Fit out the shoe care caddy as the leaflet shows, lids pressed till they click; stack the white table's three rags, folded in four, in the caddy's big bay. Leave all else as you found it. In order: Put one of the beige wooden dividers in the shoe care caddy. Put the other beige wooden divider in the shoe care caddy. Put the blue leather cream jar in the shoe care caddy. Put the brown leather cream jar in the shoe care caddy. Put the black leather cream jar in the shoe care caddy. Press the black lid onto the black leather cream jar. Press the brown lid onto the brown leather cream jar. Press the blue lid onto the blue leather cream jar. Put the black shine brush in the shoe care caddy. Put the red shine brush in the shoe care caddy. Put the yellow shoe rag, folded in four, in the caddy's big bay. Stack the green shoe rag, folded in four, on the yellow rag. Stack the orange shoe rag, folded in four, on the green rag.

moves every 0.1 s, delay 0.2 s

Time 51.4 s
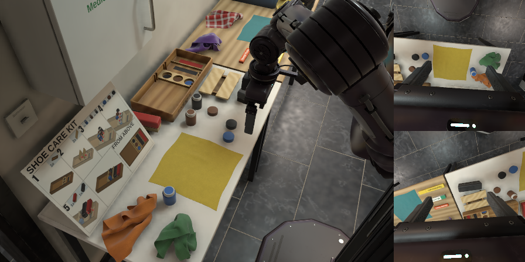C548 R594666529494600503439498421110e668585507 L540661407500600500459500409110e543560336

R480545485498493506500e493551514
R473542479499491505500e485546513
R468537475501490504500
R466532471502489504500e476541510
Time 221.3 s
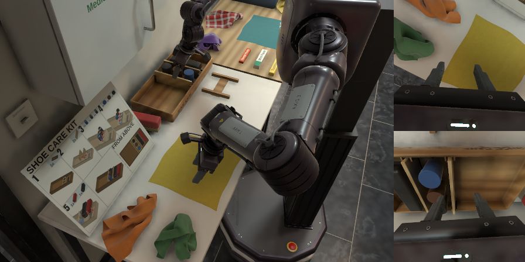C548 R480731537468594511467500406058e546633583 L500726408465594500501500600059e542624342

R491499459503498508497e476511475
R490501462502498506500e478512473
R488502464501499505500e479511472
R487503467501499503507
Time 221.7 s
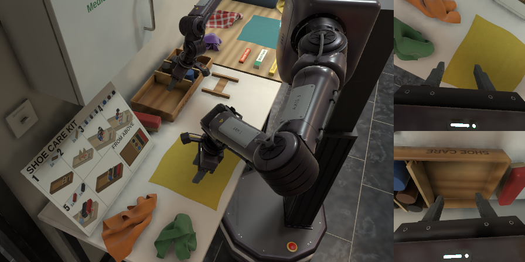C548 R476731519456589513470500405063e536638573 L500726408465594500501500600059e542624342

R487504470
R487505471
R486505471
R486505471e492515471
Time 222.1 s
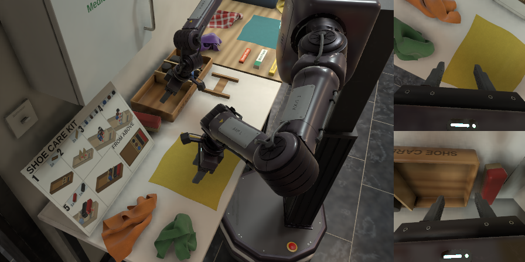C548 R469732503452587514472500404060e527643561 L500726408465594500501500600059e542624342

R487505472
R488505476
R490503481
R495501489
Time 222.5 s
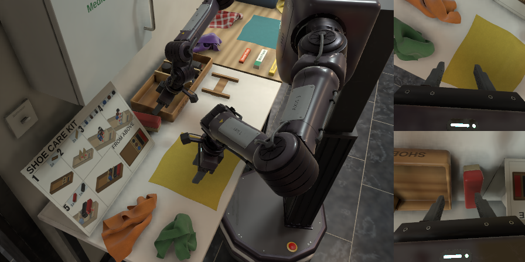C548 R463735490452587514472500404060e523649548 L500726408465594500501500600059e542624342

R499500496
hold
R501499501
hold
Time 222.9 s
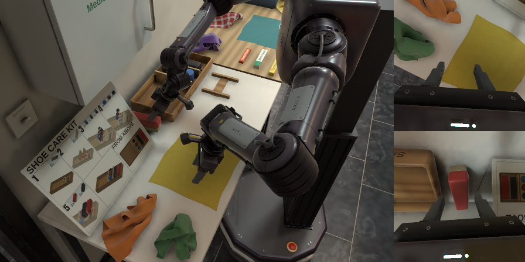C548 R459736484452587514472500404060e521650542 L500726408465594500501500600059e542624342

hold
hold
hold
R501499502
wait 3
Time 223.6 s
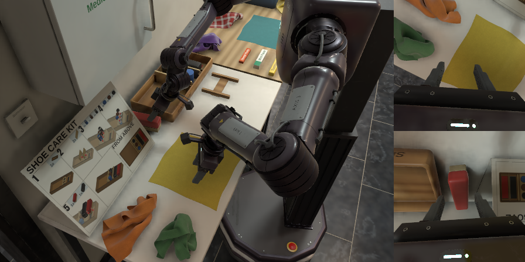C548 R459736484452587514472500404060e521650542 L500726408465594500501500600059e542624342

R501500501
R500501501
R499504501
R497507502500500500503
R496510502
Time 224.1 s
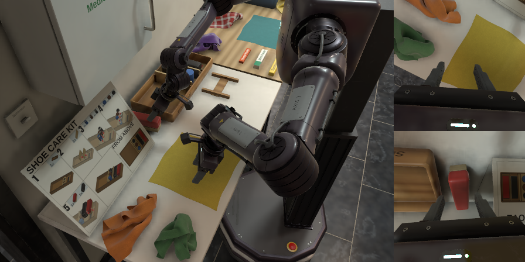C548 R459737485452587514472500404060e521650542 L500726408465594500501500600059e542624342

R495512502
R494512502
R494511502499499501503
R496510502500499501495
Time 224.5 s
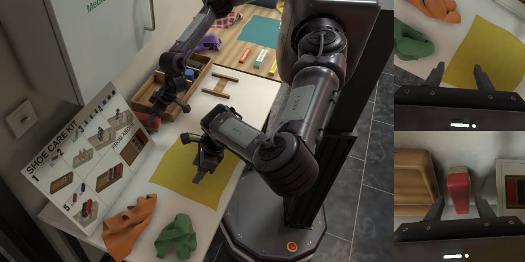C548 R456742485452587514472500404062e521651540 L500726408465594500501500600059e542624342

R497508503
R498504502
R500501501499500500505
R501500500e498497497
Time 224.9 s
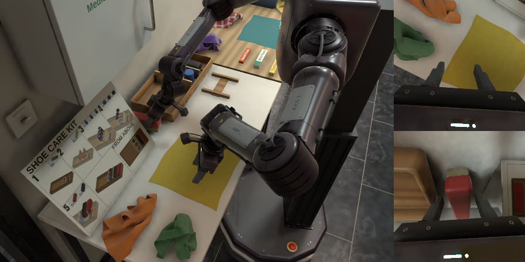C548 R454746486451586514472500404061e522652538 L500726408465594500501500600059e542624342

hold
hold
hold
hold
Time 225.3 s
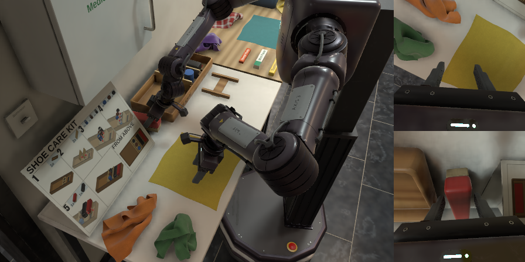C548 R454747486452586513473500404058e521651538 L500726408465594500501500600059e542624342

hold
R501499501500500500491
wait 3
R501499501500500500491
hold
R501499501500500500491
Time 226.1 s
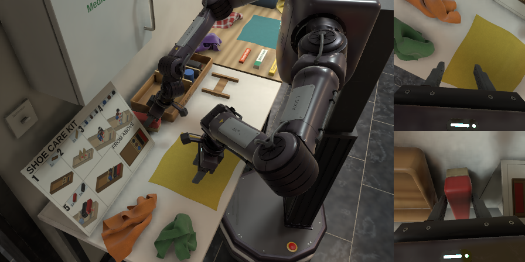C548 R454747486452587513473500404044e521651538 L500726408465594500501500600059e542624342

hold
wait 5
R502497501
R504493500
R505488499
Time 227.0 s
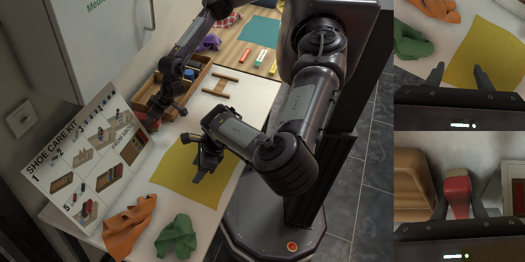C548 R454747486452587513473500404043e521651538 L500726408465594500501500600059e542624342

R507485498
R509483499
R511480499
R513479500500501500500
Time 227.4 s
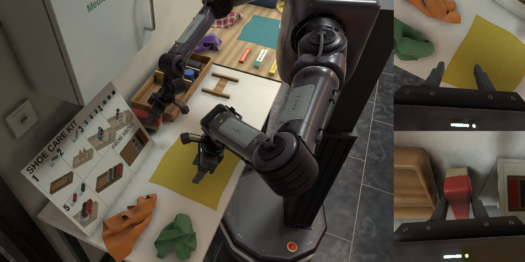C548 R456743485452587513473500404043e521651540 L500726408465594500501500600059e542624342

R514479504500502500500
R515481508500502501500
R515485516500503500500e511509516
R516489524500504500500e517515521
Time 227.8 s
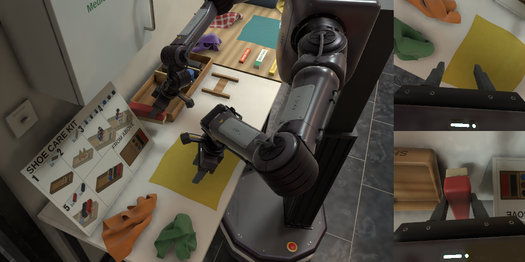C548 R461734485452587514471499404043e522650544 L500726408465594500501500600059e542624342

R516491532501504500500e517508525
R516492535501503500500e515499528
R515493538500503500500e516494530
R515494540500503500500e518492533
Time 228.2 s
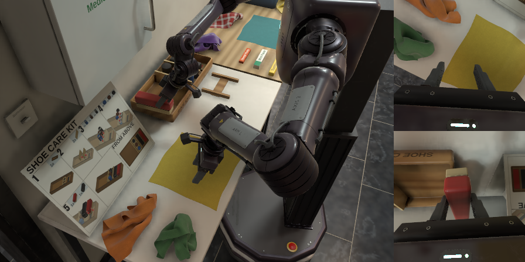C548 R467728495453587517466500406043e529654554 L500726408465594500501500600059e542624342

R515493541500502500500e520489533
R515493542500502500500e523488532
R515493542500503500500e525487531
R516494542e527485529
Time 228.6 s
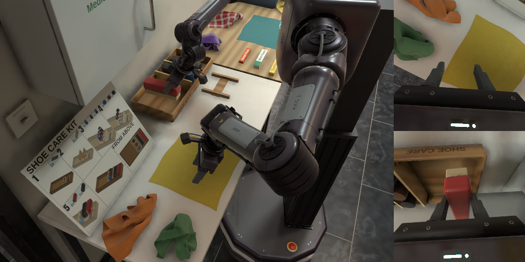C548 R474726513453587518463500407043e537650568 L500726408465594500501500600059e542624342

R516495542500502501500e529483527
R516497541
R516498541
R517499541
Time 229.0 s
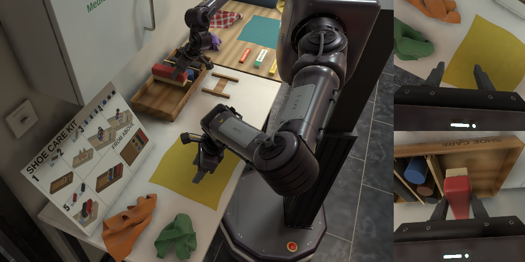C548 R481723531454587520460499409043e550643582 L500726408465594500501500600059e542624342

R517500541
R517500540
R516499540
R517499540
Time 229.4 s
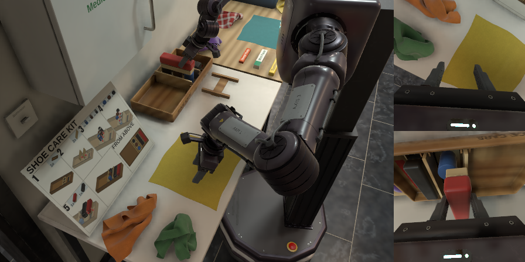C548 R488723550454586520459499409043e567635592 L500726408465594500501500600059e542624342

R517500539
R516501538
R514504534501501500500
R512507530
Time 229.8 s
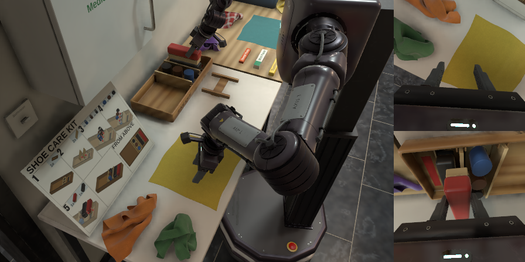C548 R495723568454586520459499409043e581626596 L500726408465594500501500600059e542624342

R510508524
R508506519
R506504511
R503501504
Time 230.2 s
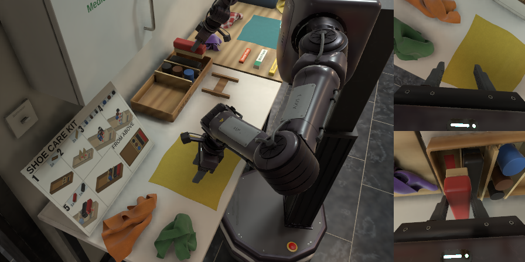C548 R500726581454586521459500409043e588622597 L500726408465594500501500600059e542624342

R502499500
hold
R501499499
hold
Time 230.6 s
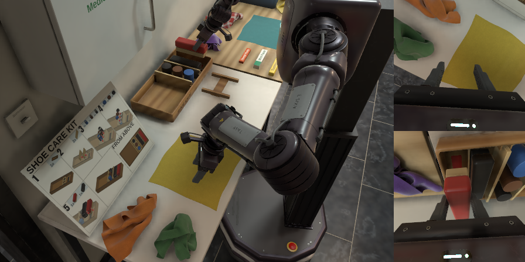C548 R501728585454586521459500409043e589621597 L500726408465594500501500600059e542624342

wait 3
R500499498
hold
R501498499
hold
hold
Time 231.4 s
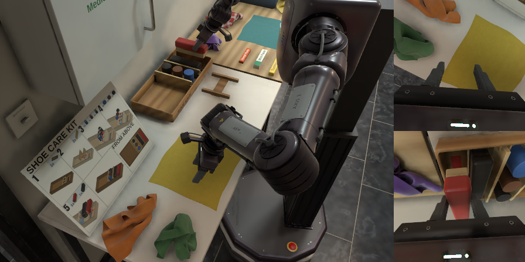C548 R501728584454586521459500409043e589621597 L500726408465594500501500600059e542624342

R501501499
R501503500
R501507500
R500511499
R501513499
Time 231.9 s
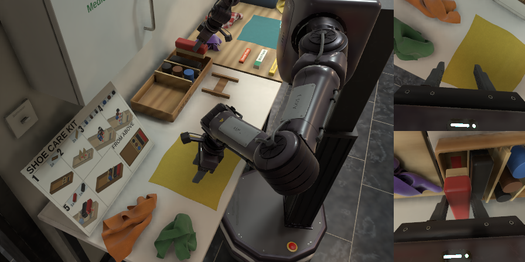C548 R501729584454586521459500409043e589621597 L500726408465594500501500600059e542624342

R501513499
R501513499
R501512499
R501510499
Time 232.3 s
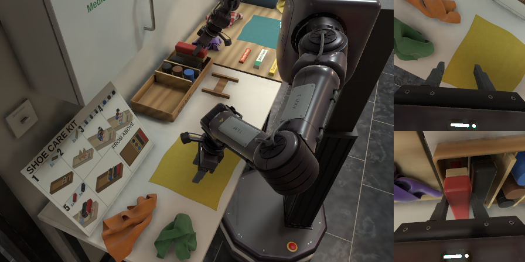C548 R501735584454586521459500409043e586624596 L500726408465594500501500600059e542624342

R501508500
R501505499
R501503499
hold
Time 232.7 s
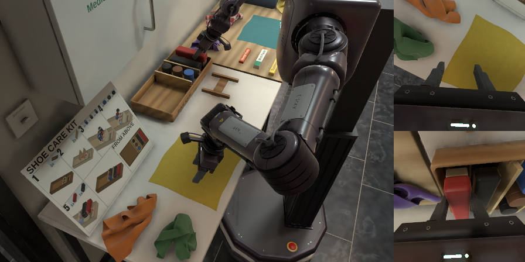C548 R501740584454586521459500409043e584627596 L500726408465594500501500600059e542624342

hold
hold
R501504499
hold
R501505499
